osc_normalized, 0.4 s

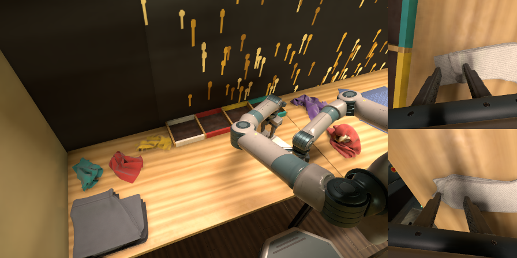R 378 21 28, -8 -11 -99, 82 -57 0, 52. L 671 -8 29, 4 -13 -99, -95 -31 0, 52. Base. Camera -63 739 1097, 64 -24 -73, -37 -93 -1

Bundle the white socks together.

[0.019, -0.009, 0.131, 0.035, -0.020, 0.014, 0.18, -0.029, 0.105, 0.332, 0.034, 0.019, 0.171, 0.18, 0.000, 0.000, 0.000]
